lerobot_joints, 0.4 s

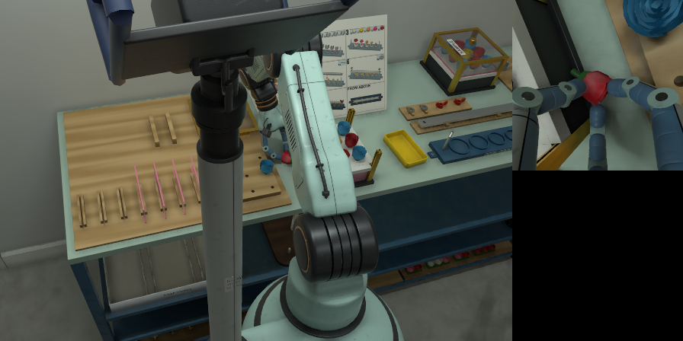R joints 6 51 81 -20 65 -25, 454 -134 34, -42 -28 -86, 74 45 -50, 25, tips 0 -22 146, 18 10 146, -16 9 145. Torso joints 272. Base. Camera -389 317 1030, 60 -26 -75, -32 -94 7
{"j1.pos": 6.1, "j2.pos": 51.3, "j3.pos": 81.5, "j4.pos": -20.0, "j5.pos": 64.7, "j6.pos": -24.9, "grip.pos": 18, "thumb_x.pos": 0.0, "thumb_y.pos": -22.5, "thumb_z.pos": 145.9, "index_x.pos": 18.4, "index_y.pos": 9.7, "index_z.pos": 145.9, "middle_x.pos": -15.6, "middle_y.pos": 9.1, "middle_z.pos": 144.5, "t1.pos": 271.7, "forward.pos": 0.0, "left.pos": 0.0, "turn_left.pos": 0.0}

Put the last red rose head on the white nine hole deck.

{"j1.pos": 6.1, "j2.pos": 51.6, "j3.pos": 81.4, "j4.pos": -19.9, "j5.pos": 64.0, "j6.pos": -24.9, "grip.pos": 20, "thumb_x.pos": 0.0, "thumb_y.pos": -25.4, "thumb_z.pos": 146.1, "index_x.pos": 20.3, "index_y.pos": 11.1, "index_z.pos": 145.9, "middle_x.pos": -17.6, "middle_y.pos": 10.4, "middle_z.pos": 144.5, "t1.pos": 271.7, "forward.pos": 0.0, "left.pos": -0.1, "turn_left.pos": 0.0}
